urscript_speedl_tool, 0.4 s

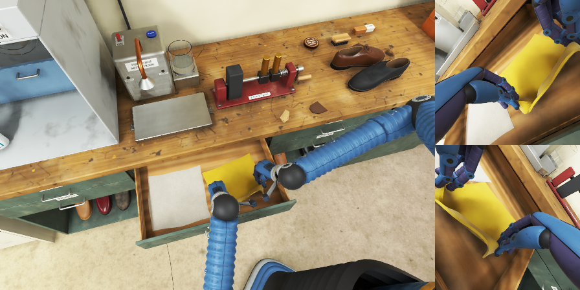R 161 955 368, 3 100 -4, -55 5 83, 3, tips 15 25 145, 23 42 142, 6 42 141, -10 42 138. L -5 953 290, 2 100 -4, 31 -4 -95, 0, tips 15 -29 144, 25 -44 143, 6 -44 142, -10 -42 137. Camera 1717, -2 87 50, 100 2 0

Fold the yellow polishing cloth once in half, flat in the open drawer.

speedl(in_tool([0.000, -0.003, -0.005, 0.02, 0.01, 0.00]), a=5) # right
rq_move(255) # right
set_thumb([0.000, 0.003, 0.000]) # right
set_index([0.000, -0.003, 0.000]) # right
set_middle([-0.001, -0.005, -0.001]) # right
set_ring([0.000, 0.000, 0.000]) # right
speedl(in_tool([-0.001, 0.000, -0.006, -0.02, -0.01, 0.02]), a=5) # left
rq_move(255) # left
set_thumb([-0.001, -0.002, 0.000]) # left
set_index([0.000, 0.000, 0.000]) # left
set_middle([0.000, 0.000, 0.000]) # left
set_ring([0.000, 0.000, 0.000]) # left
